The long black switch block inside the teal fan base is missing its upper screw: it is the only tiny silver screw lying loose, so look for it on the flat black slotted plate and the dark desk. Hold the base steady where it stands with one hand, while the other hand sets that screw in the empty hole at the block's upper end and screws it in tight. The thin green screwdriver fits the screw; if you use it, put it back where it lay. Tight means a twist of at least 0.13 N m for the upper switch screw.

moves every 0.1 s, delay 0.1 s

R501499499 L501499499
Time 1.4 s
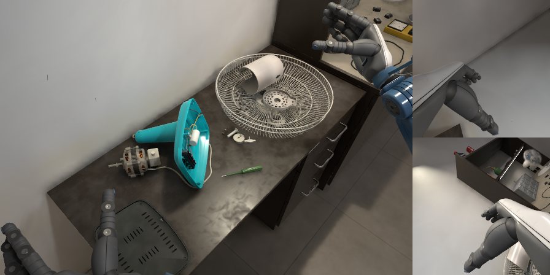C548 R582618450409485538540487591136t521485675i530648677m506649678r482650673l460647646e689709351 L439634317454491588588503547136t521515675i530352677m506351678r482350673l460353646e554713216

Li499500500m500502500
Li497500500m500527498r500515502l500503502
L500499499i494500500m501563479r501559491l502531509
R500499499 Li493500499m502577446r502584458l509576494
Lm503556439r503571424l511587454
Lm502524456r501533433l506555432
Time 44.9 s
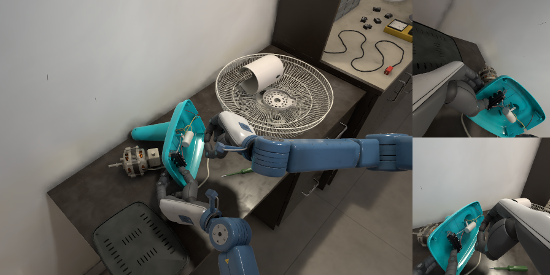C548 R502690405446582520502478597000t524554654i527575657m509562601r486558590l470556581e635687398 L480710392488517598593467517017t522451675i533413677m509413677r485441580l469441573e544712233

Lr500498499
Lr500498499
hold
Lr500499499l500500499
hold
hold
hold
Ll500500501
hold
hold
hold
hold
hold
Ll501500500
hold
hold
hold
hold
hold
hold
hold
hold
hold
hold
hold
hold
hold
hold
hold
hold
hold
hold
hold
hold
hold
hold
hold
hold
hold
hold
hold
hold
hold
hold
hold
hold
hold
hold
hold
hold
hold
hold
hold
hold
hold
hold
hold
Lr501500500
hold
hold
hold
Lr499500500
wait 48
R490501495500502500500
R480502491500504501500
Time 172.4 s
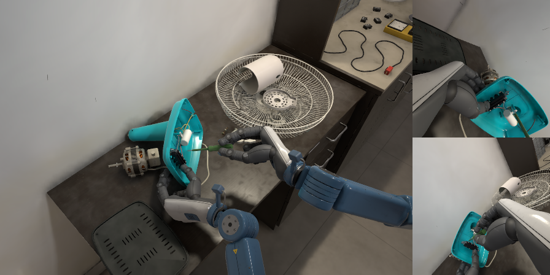C548 R516677392408534518519500598005t521553676i534575677m509583678r486561579l469560572e665710359 L480710393478518596590467527030t522460676i533409677m509408678r486442584l469443575e541711236

Lr500501505l500500503
Lr500500503l500501503
Lt500499500m500501500r500500504l501501506
L499500498500498500500t500496500i500503500m500505500
L498500497500496500500l500500503
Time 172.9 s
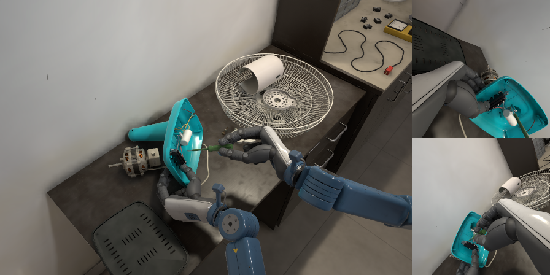C548 R516677392408534518519500598005t521553676i534575677m509583678r486561579l469560572e665710359 L479710393477519595590467529027t522458676i533409678m509409678r486443593l471445583e542711237

Lt499496500m500505500
Lt500501500i500503500m500504500
Li500503501
Li500503501m500502500
Lt500498500i500499500
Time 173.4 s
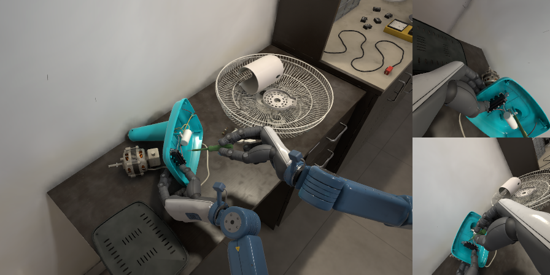C548 R516677392408534518519500598005t521553676i534575677m509583678r486561579l469560572e665710359 L479710392474519595589466531022t521459677i533414678m509416678r486443594l470445584e543712238

Lt500493499i500501499m500502499r500500499l500499500
Lt500491498i500501499m500503499r500500496l500499497
hold
Li500502499r500500496l500500496
L500500499501499500500t501492498r500500496l500499497
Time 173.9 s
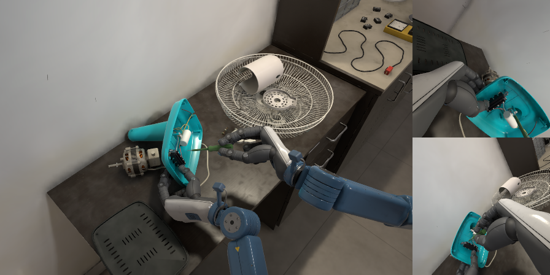C548 R516677392408534518519500598005t521553676i534575677m509583678r486561579l469560572e665710359 L479710392475519595589467531019t521456676i533415677m509416678r486443590l470444581e543712238

Lt501491498m500504499r500500496l500499497
L500500501t501490497i499502499m499504498r499499496l500499497
L500500502t501489497i499503499m499505498l500499498
Lt501488497r499499497l500499498
Lt501487497i500504500m500506498r500498498
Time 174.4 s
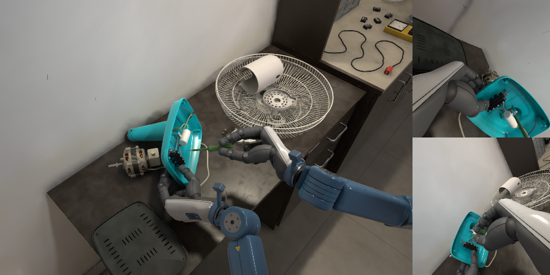C548 R516677392408534518519500598005t521553676i534575677m509583678r486561579l469560572e665710359 L479710393474518595589466531018t522455676i533415677m509416678r486442585l469442576e544712238

Lt501486496i500504499r500498498
Lt501485496i499505499m500507497r500498498l501500499
Lt501484496r500499498l500499498
Lt501483495i499505498r500499498
Lm499507497r500499498l500499498
Lr500499498
